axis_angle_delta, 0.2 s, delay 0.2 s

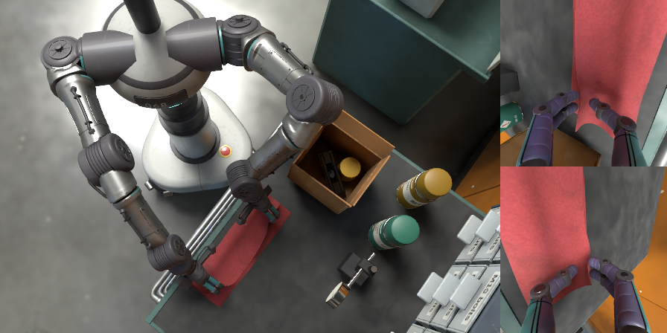R 518 56 35, 46 46 -76, 54 54 65, 11, tips 0 -12 96, 8 11 97, -8 11 97. L 378 199 33, 38 29 -88, -64 -61 -48, 11, tips 0 12 96, 8 -11 97, -8 -11 97. Camera 496 141 1257, -19 2 -98, 13 99 0

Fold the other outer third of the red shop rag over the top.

right position: 0.8 0.8 0.3; rotation: 0.69 -0.72 0.00 5.3; gripper: 1.5; thumb: 0.0 0.1 0.0; index: 0.0 0.0 0.0; middle: 0.0 0.0 0.0
left position: 1.1 1.1 0.5; rotation: 0.63 -0.50 -0.59 0.7; gripper: 1.6; thumb: 0.0 0.0 0.0; index: 0.0 0.0 0.0; middle: 0.0 0.0 0.0
